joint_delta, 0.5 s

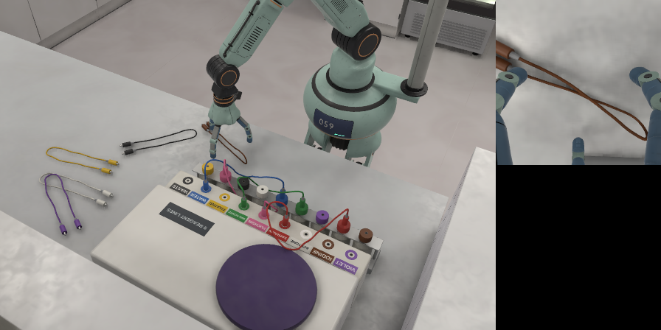R joints 28 30 106 5 39 -96, 419 -228 31, 0 0 -100, 44 90 0, 135, tips 0 -76 146, 66 38 147, -65 37 147. Torso joints 298. Base. Camera 1360 392 1027, -62 -35 -70, -50 86 1

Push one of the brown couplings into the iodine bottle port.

R500508501501491499500t500501500i499500500m500500500 B500500500
